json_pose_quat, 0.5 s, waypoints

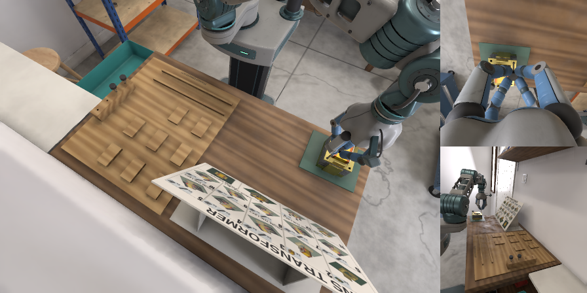R 407 489 136, 0 0 -100, -60 -80 0, 15, tips 0 -17 156, 16 0 157, 0 17 157, -18 0 157. Base. Camera 758 335 617, -37 -21 -91, -51 86 1
{"arm": {"position": [0.407, 0.489, 0.136], "rotation": [0.001, -0.948, 0.319, 0.002], "gripper": 0.015, "thumb": [0.000, -0.017, 0.156], "index": [0.016, 0.000, 0.157], "middle": [0.000, 0.017, 0.157], "ring": [-0.018, 0.000, 0.157]}, "base": [0.000, 0.000, 0.000]}

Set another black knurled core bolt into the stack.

{"arm": {"position": [0.406, 0.488, 0.130], "gripper": 0.000, "thumb": [0.000, -0.004, 0.149], "index": [-0.006, 0.000, 0.145], "middle": [0.000, -0.004, 0.144], "ring": [0.003, 0.000, 0.144]}}
